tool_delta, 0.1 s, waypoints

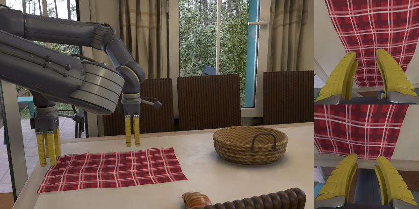R -350 391 936, 0 100 0, 12 0 -99, 50. L -97 379 1064, -1 100 0, 12 0 -99, 52. Camera 1225, 0 22 97, 100 2 0

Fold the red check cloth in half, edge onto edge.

R500465502501501500499 L596533507499501508499
